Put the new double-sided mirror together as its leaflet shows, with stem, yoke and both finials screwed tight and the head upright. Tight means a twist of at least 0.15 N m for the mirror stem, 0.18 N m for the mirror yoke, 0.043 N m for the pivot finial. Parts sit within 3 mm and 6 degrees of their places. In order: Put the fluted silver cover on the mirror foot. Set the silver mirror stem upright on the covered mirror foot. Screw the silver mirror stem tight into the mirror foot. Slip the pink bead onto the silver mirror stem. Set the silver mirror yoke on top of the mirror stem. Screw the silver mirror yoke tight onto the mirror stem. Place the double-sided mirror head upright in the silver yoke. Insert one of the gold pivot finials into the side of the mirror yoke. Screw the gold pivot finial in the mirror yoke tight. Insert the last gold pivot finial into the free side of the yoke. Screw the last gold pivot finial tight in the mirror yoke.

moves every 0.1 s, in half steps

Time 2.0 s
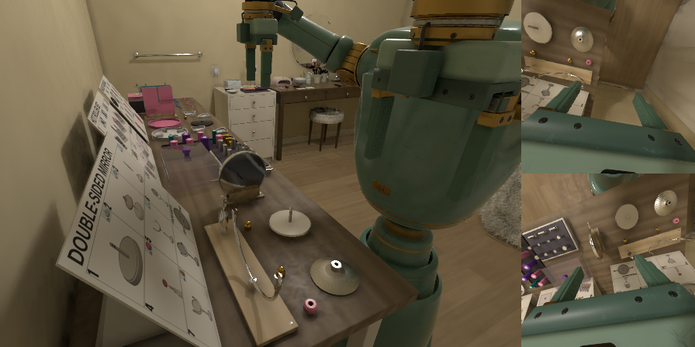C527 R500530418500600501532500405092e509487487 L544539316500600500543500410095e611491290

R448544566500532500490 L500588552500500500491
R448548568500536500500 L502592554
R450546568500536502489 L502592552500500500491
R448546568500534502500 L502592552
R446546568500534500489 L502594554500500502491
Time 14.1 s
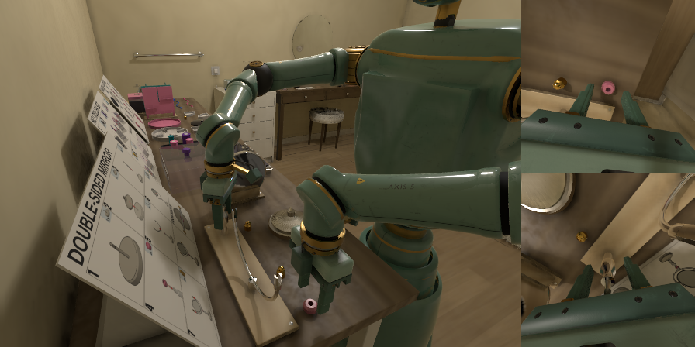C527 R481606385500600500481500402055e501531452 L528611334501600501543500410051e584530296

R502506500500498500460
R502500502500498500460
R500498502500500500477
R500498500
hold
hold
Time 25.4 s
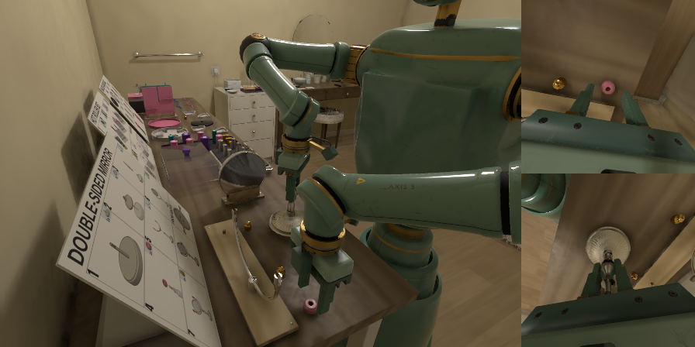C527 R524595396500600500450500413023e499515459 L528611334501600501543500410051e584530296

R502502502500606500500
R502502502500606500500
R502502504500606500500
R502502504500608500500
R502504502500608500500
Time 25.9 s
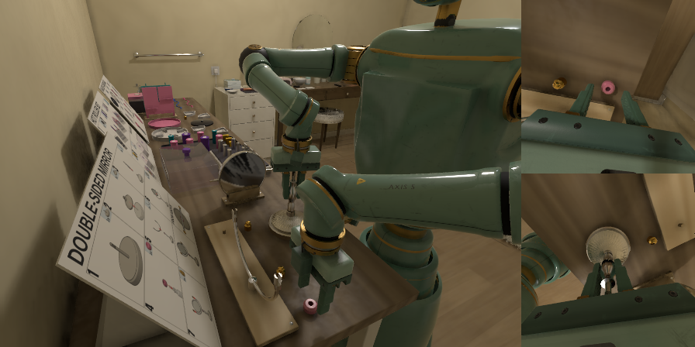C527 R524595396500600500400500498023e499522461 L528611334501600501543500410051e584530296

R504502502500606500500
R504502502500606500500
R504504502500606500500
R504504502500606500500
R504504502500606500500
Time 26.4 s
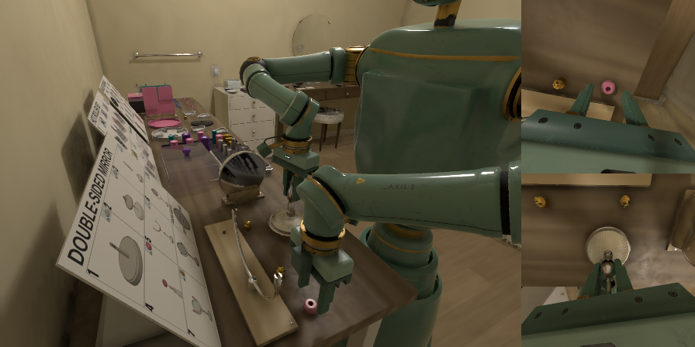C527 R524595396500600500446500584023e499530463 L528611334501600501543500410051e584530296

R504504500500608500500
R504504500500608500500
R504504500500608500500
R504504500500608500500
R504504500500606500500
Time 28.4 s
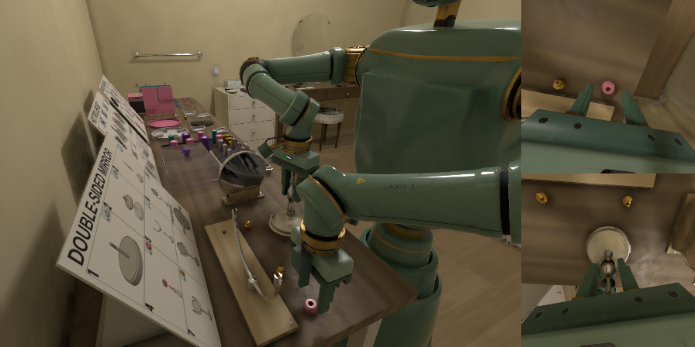C527 R525595396500600500427500568034e499528463 L528611334501600501543500410051e584530296

R502498500500398500500
R502498500500396500500
R500498500500394500500
R500500500500394500500
R502500500500396500500
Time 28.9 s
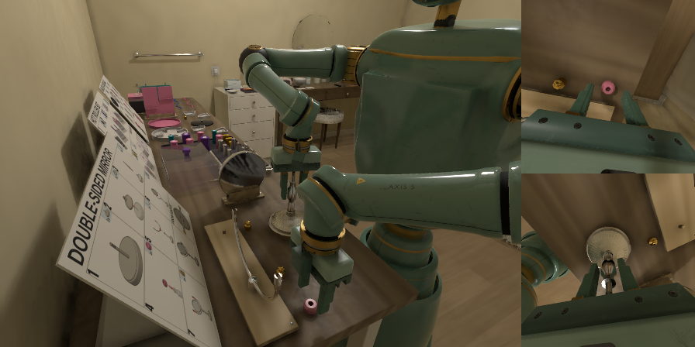C527 R525595396500600500403500476034e499520461 L528611334501600501543500410051e584530296

R502498500500396500500
R500498500500396500500
R500498502500396500500
R502498502500396500500
R502500500500396500500
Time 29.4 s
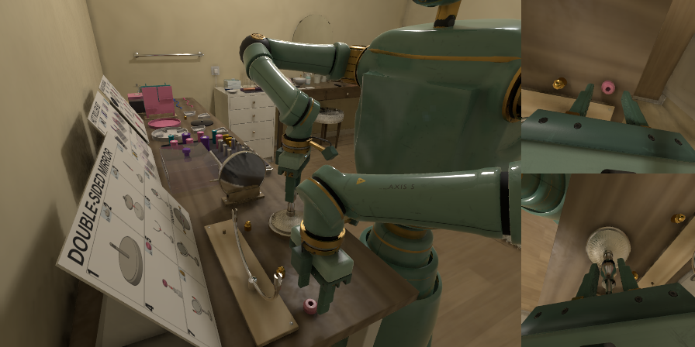C527 R524595396500600500459500409034e500513459 L528611334501600501543500410051e584530296

R500500500502394500500
R500498500502396500500
R500498500500398500500
R500498500500396500500
R500500502500400500500
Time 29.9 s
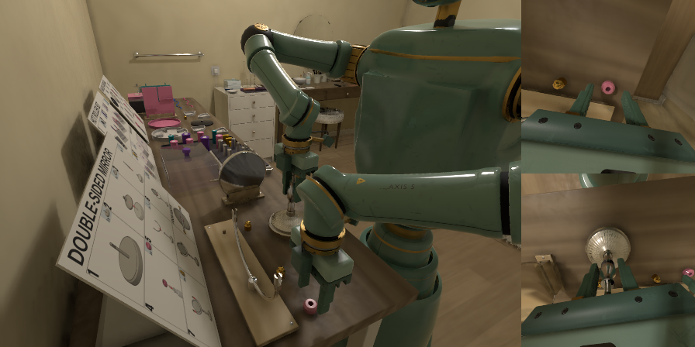C527 R524595396500600500554500416034e501507456 L528611334501600501543500410051e584530296

R502500502500426500500
R502498500500456500500
R500498500502480500500
hold
R502500500500500500500
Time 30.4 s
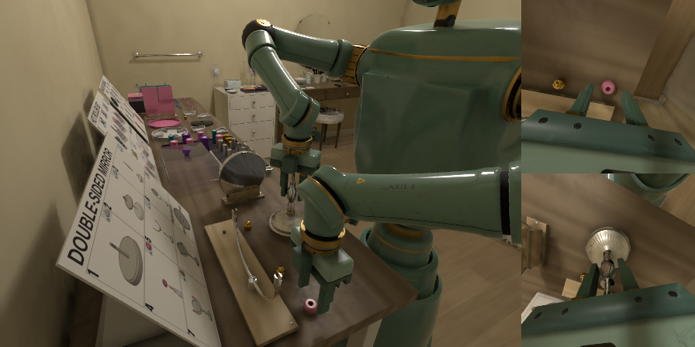C527 R524595396500600501588500452034e502505455 L528611334501600501543500410051e584530296

hold
R500498502500500500466
R500498502500502500500
R500500500500512500500
R502500500500550500500
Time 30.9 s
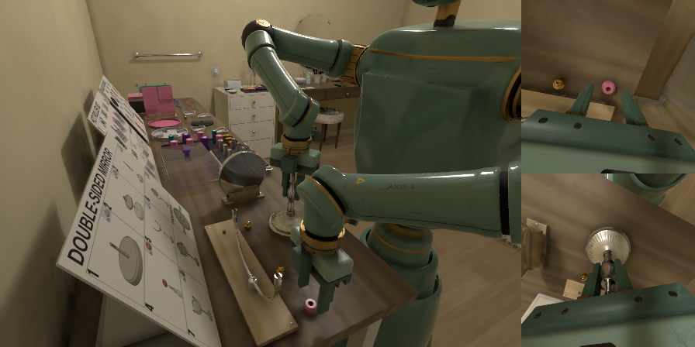C527 R524595396500600501586500449023e501506455 L528611334501600501543500410051e584530296

R502502500500588500500
R502502500500604500500
R502504500500608500500
R502504500500608500500
R502504500500608500500
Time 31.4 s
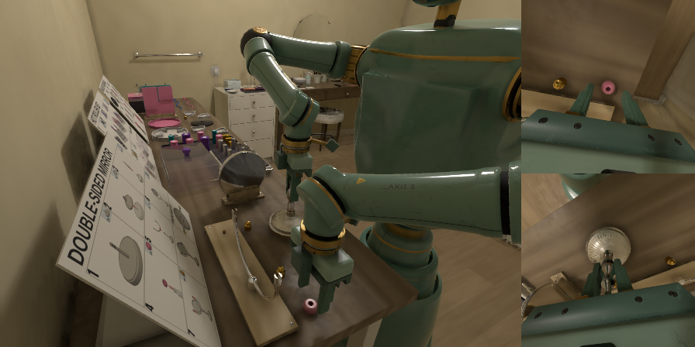C527 R524595396500600500510500400023e500511458 L528611334501600501543500410051e584530296

R502504500500608500500
R502504500500608500500
R502506500500608500500
R502506500500608500500
R502506502500606500500
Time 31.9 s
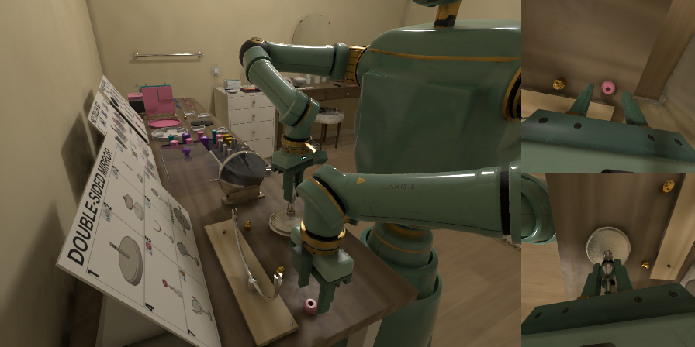C527 R524595396500600500420500440023e499517460 L528611334501600501543500410051e584530296

R502506502500608500500
R502506502500610500500
R502506502500608500500
R502506502500606500500
R502506502500606500500
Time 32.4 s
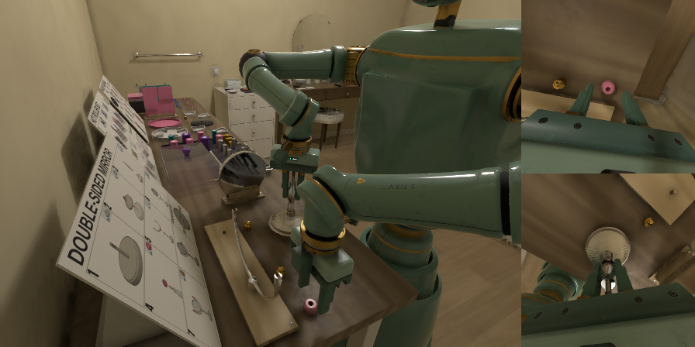C527 R524595396500600500407500537023e499525462 L528611334501600501543500410051e584530296

R502506502500608500500
R502506500500608500500
R502506500500608500500
R504506500500608500500
R504506500500610500500
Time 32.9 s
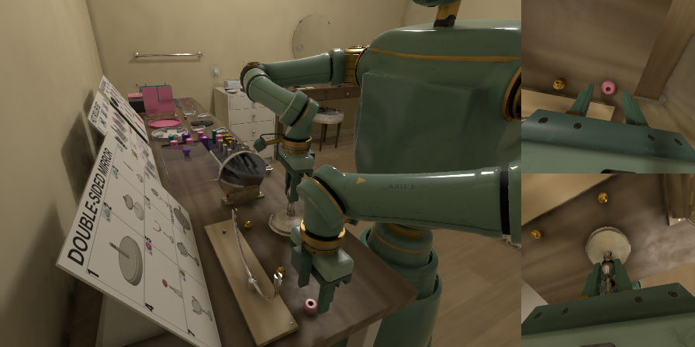C527 R524595396499600500484500599023e499533464 L528611334501600501543500410051e584530296

R504506500500606500500
R504506500500606500500e510546506
R504506500500608500500
R504506500498608500500
R504506500498598498514
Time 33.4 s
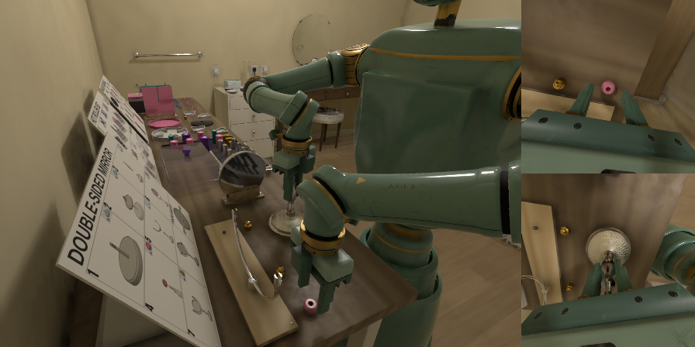C527 R524596396499600501576500565023e502544465 L528611334501600501543500410051e584530296

R504504500498560498511
R502502500500512500500
R500500500500456500500
R500498500500414500500
R500496500500398500500
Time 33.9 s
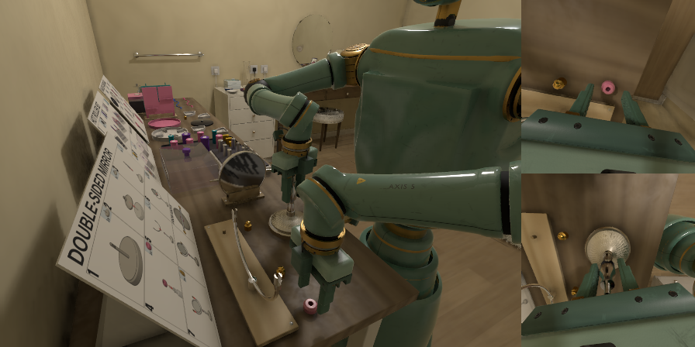C527 R524596396499600500571500571034e501543465 L528611334501600501543500410051e584530296

R502498500500396500500
R502498500500394500500
R500496500500398500500
R500496500500396498500
R500498500500394498500
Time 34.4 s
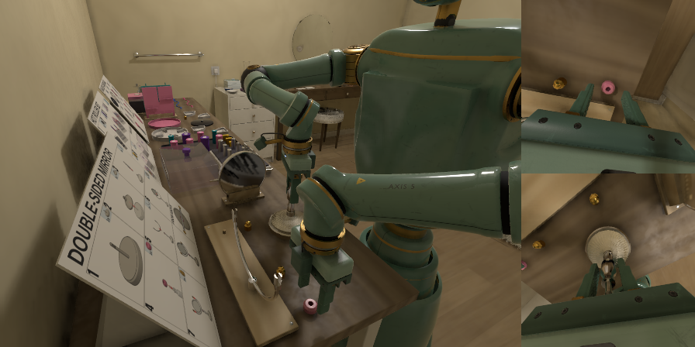C527 R524596396500600500479500598034e499534463 L528611334501600501543500410051e584530296

R502498502498396500500
R502498502498396500500
R500500500500396500500
R500500500500394500500
R500498500500396500500
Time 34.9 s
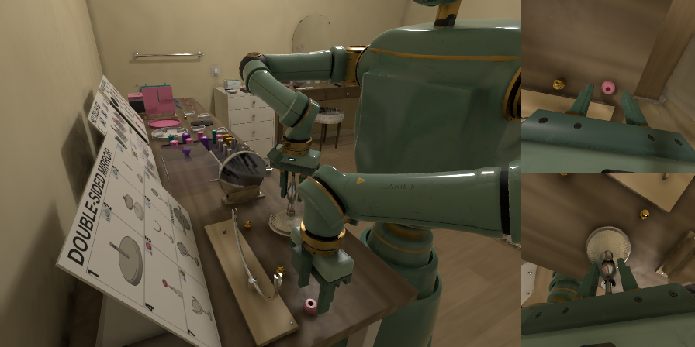C527 R525596396500600500406500535034e499525462 L528611334501600501543500410051e584530296

R502498500500396500500
R502500500500394500500
R500500500500394500500
R500498500500394500500
R502498500500396500500
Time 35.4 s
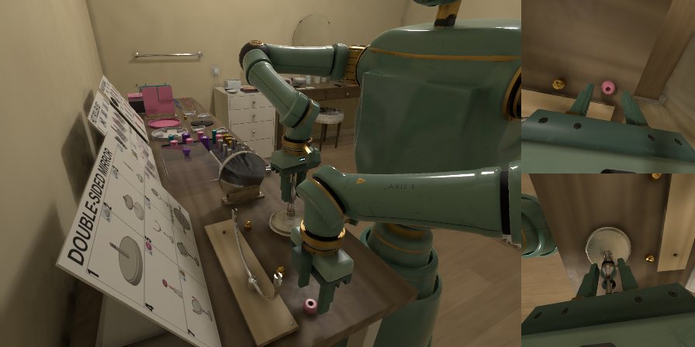C527 R524596396500600500420500440034e499517460 L528611334501600501543500410051e584530296

R502498502500396500500
R500498502500396500500
R500500500500396500500
R502500500500396498500
R500498500500394500500
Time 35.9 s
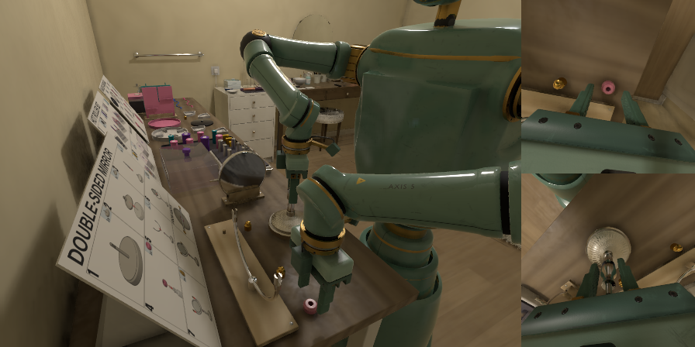C527 R524596396501600500507500400034e500511458 L528611334501600501543500410051e584530296

R500498500500394500500
R502498500502398500500
R500498500500400500500
R500500500500426500500
R502500502500458500500
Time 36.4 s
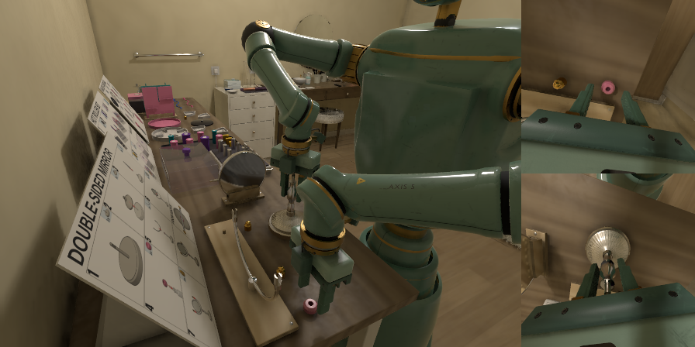C527 R524596396500600500583500445034e501506455 L528611334501600501543500410051e584530296

R500498502500482500500
R500498500500494500500
hold
hold
R500500500500502500466
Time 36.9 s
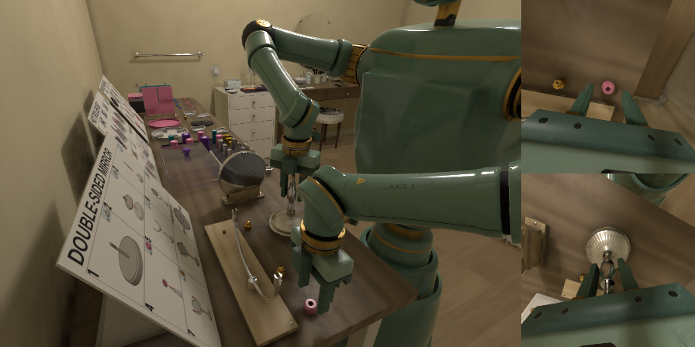C527 R524596396500600500588500452034e502506455 L528611334501600501543500410051e584530296

R500500500500512500500
R500500502500550500500
R502500500500588500500
R502500500500604500500
R502502500500606500500
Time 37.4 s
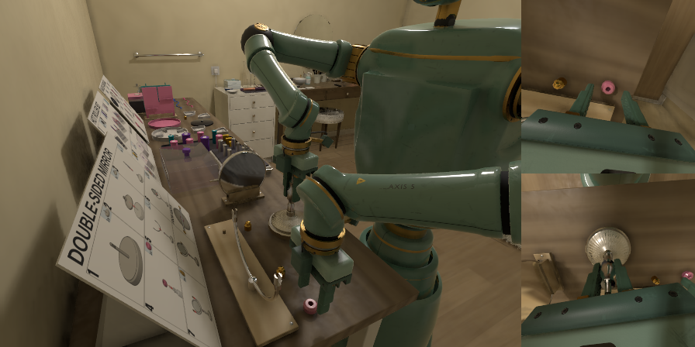C527 R524596396500600500548500413023e501508456 L528611334501600501543500410051e584530296

R502502500500608500500
R502502500500608500500
R502502500500608500500
R502502500500608500500
R502502500500606500500
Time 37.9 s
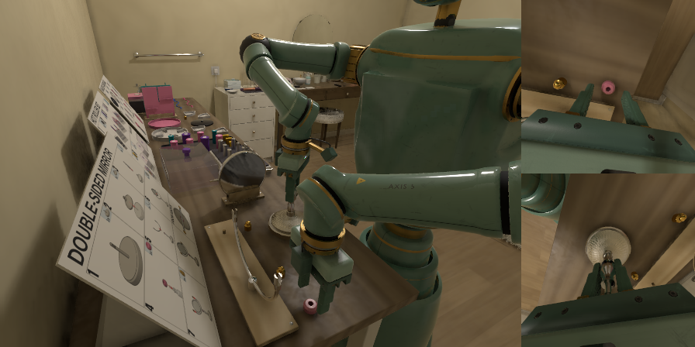C527 R524596396500600500450500414023e499515459 L528611334501600501543500410051e584530296

R502502500500606500500
R502502500500606500500
R502502500500606500500
R502502500500606500500
R502502500500608500500
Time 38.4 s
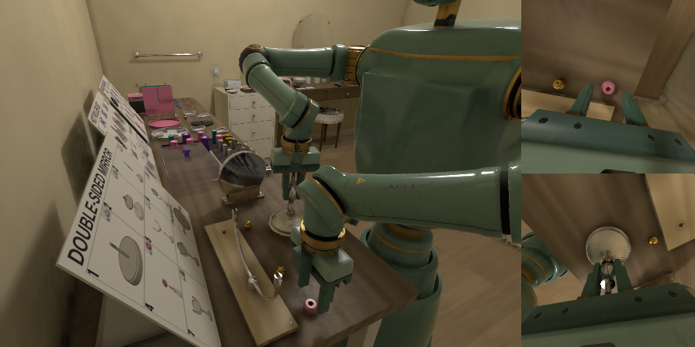C527 R524596396500600500401500487023e499522461 L528611334501600501543500410051e584530296

R502502500500608500500
R502502500498606500500
R502502500498608500500
R502502500500608500500
R502502500500606500500
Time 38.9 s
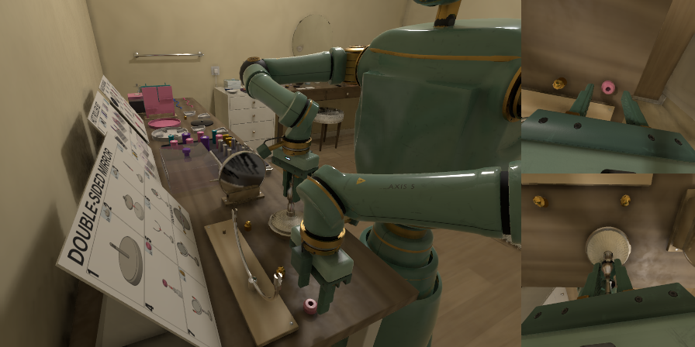C527 R524596396500600500446500584023e499530463 L528611334501600501543500410051e584530296

R502502500500608500500
R502502500500608500500
R502502500500608500500
R502502500500606500500
R502502500500608500500
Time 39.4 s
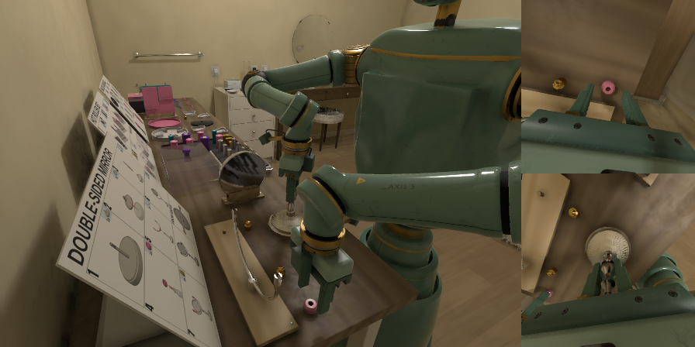C527 R524596396499600500544500590023e500539464 L528611334501600501543500410051e584530296

R502502500500608500500
R502502500500598500514
R502502500498560500511
R502502500498510500500
R500498502500456498500
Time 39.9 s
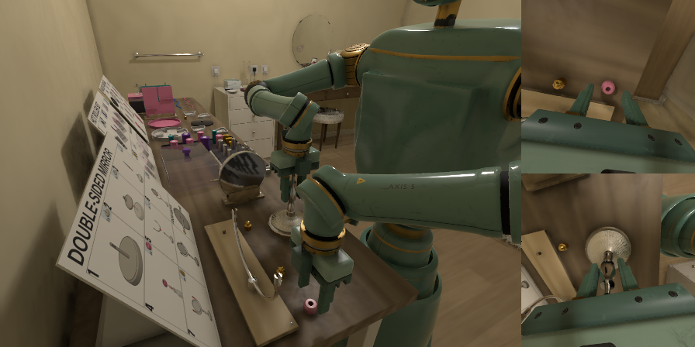C527 R524597396499600500590501544034e502546465 L528611334501600501543500410051e584530296

R500498500500414500500
R502498500500396500500
R502496502500394500500
R500496500500396500500
R500498500500396500500
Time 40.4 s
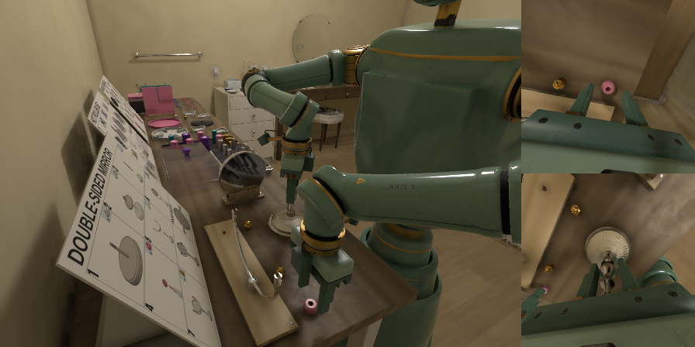C527 R524596396500600500519500598034e500536464 L528611334501600501543500410051e584530296

R502498500500396500500
R502498500500396500500
R500498500500396500500
R500498502500394500500
R500498502500394500500
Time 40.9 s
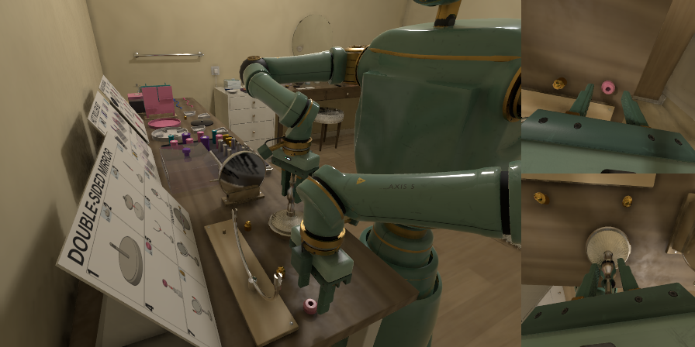C527 R524596396500600500427500568034e499528463 L528611334501600501543500410051e584530296

R502498500500396500500
R502500500500398498500
R500500500500396498500
R500498500500394500500
R502498500500394500500
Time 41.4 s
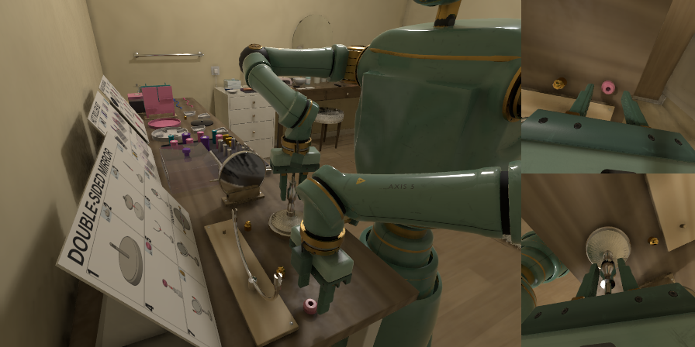C527 R524596396500600500403500476034e499520460 L528611334501600501543500410051e584530296

R502498500500394500500
R500498500500396500500
R500500500500396500500
R500500502500396500500
R502498502500394500500
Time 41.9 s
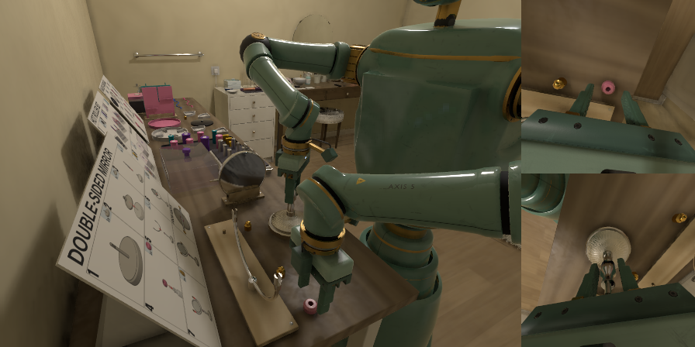C527 R524596397500600500468500405034e500513458 L528611334501600501543500410051e584530296

R502498500500394498500
R500498500500396498500
R500498500500396500500
R502500500500394500500
R502500500500400500500
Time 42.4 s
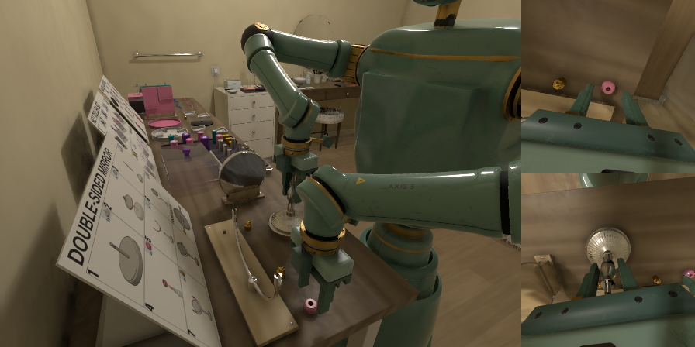C527 R524596396500600500563500422034e501507456 L528611334501600501543500410051e584530296

R500498500500426500500
R500498502500458500500
R500498500500480500500
hold
hold
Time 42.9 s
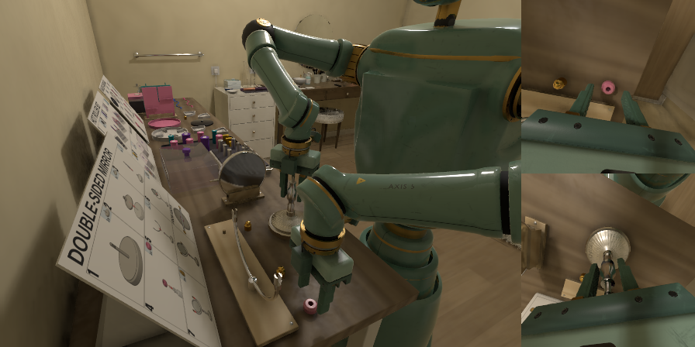C527 R524596396500600500588500452034e502505455 L528611334501600501543500410051e584530296

R502500502500504500466
R502500502500512500500
R500500500500548500500
R502502500500588500500
R502504500500604502500
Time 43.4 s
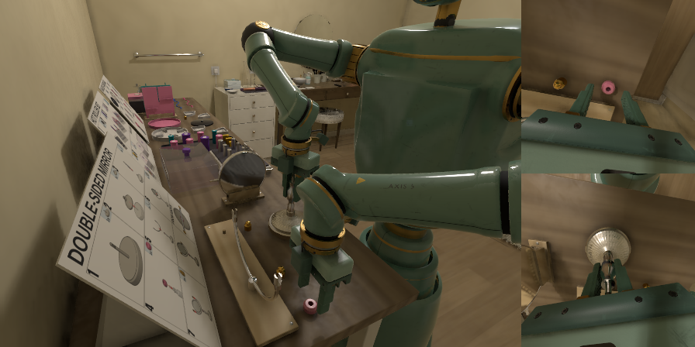C527 R524596396501600500565500424023e501507456 L528611334501600501543500410051e584530296

R500504500500608500500
R500506500500610500500
R500508500500608500500
R502508500500608500500
R502508500500608500500
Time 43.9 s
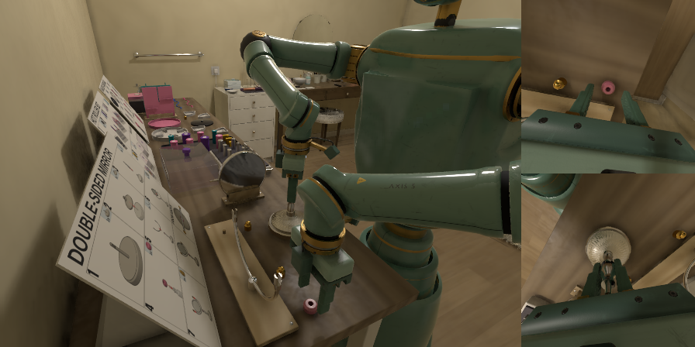C527 R524596396500600500469500405023e500513458 L528611334501600501543500410051e584530296

R502508500500608500500
R502508500500606500500
R502508500500608500500
R502508502500608500500e496540514
R502508502500608500500
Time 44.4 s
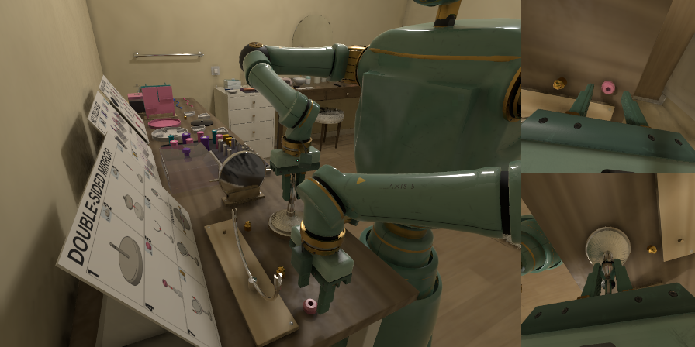C527 R524596396500600500403500477023e499521460 L528611334501600501543500410051e584530296

R502508502500608500500
R502508502498608500500
R502508502498608500500
R502508502500608500500
R502508502500606500500
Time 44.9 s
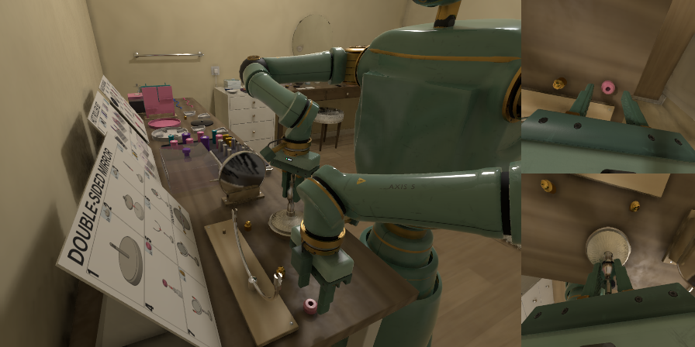C527 R524596396500600500430500572023e499529463 L528611334501600501543500410051e584530295

R502508502500608500500
R502508500500608500500
R504508500500610500500
R504506500498608500500
R504506500498608500500
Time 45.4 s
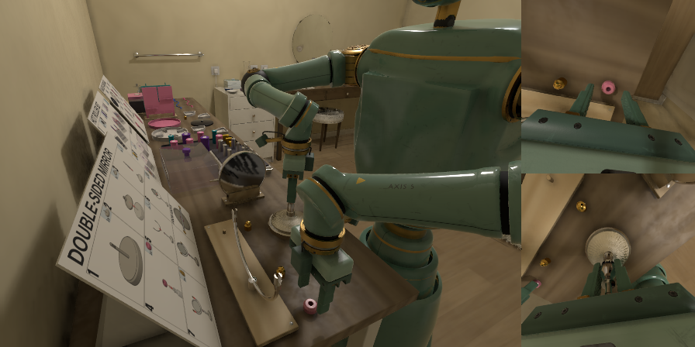C527 R524596396499600500526500597023e500538464 L528611334501600501543500410051e584530296

R504506500498604500500
R502506500500586498500
R502506500500568498500
R502506502500556500500
R500506502500550500500
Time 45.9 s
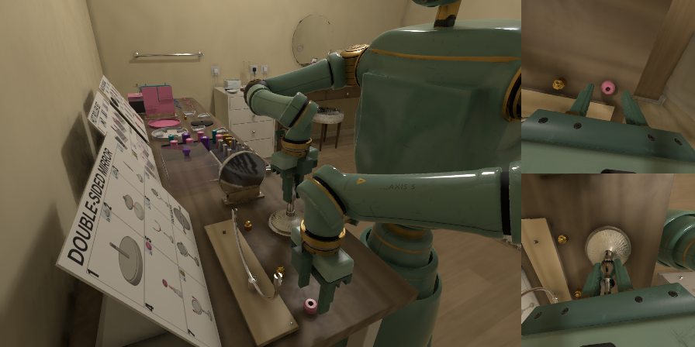C527 R524596396500600500584500554023e502545465 L528611334501600501543500410051e584530296

R502506502500532500500
hold
hold
R502506502500502500522 L500518500
L498536498500500502500
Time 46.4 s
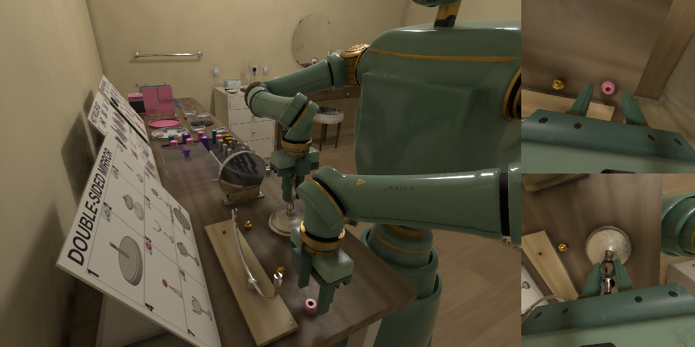C527 R524597396500600500591500542034e502547465 L528612334501600501543500410051e583531296

L498532498
L500518500500500502460
L502508502500498500460
L502502502500498500470
hold
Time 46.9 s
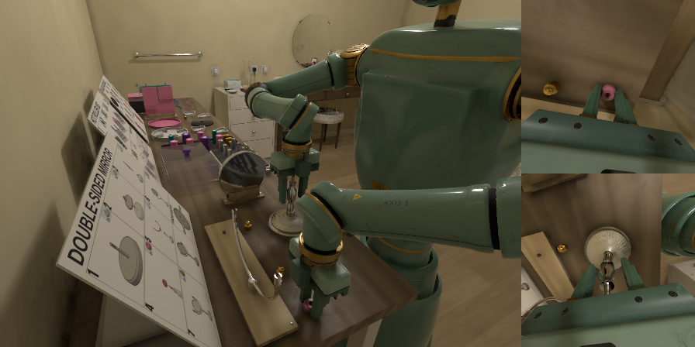C527 R524597396499600500591500541045e502547465 L528617334500600501544501410026e583534296

hold
hold
R500468500
R502434502 L500496502
R500412502 L500476506
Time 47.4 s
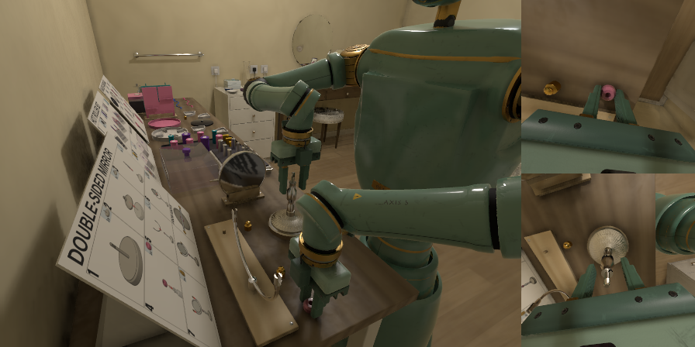C527 R524588396499600500591501541045e501543465 L528616334500600501544501410026e583534296

R496404506500492500500 L499452516
R479410523502466498500 L499436538
R463430543502436498500 L498430562
R448456558500416500500 L498428576
R440476566500404500500 L498428578
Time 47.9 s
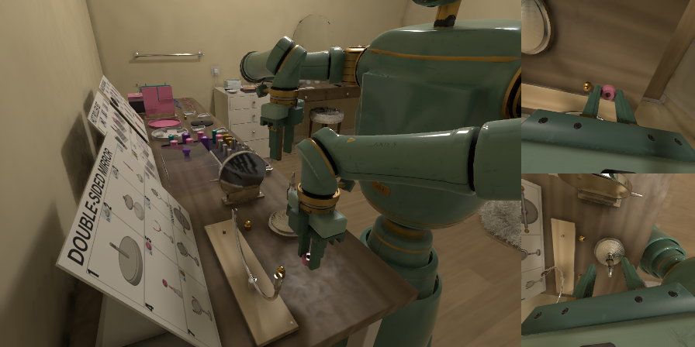C527 R515570406500600500558500582045e499526474 L527598348499600500544501410026e578524299

R440484566500400500500 L495426580
R440484564500400500500 L495426580
R440484566500398500500 L495426580
R440484568500398502500 L495428580
R438484568500400502500 L497434582
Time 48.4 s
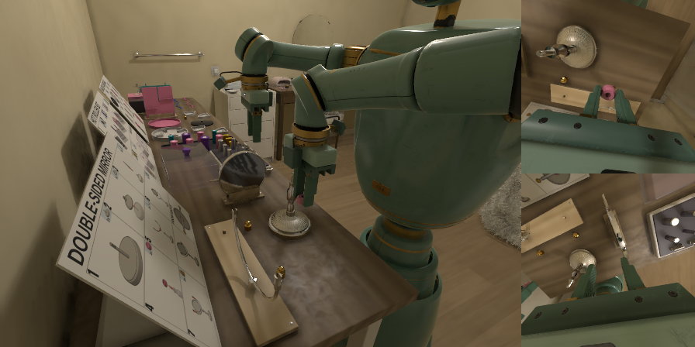C527 R498565425500600499465501594045e503516496 L526578370500600500544500410026e568509311

R438484568502400500500 L497442586
R440484568502398500500 L495460592
R440484566500398502500 L495480594500502500500
R440484566500398502500 L496498574
R440484566500398502500 L498510548
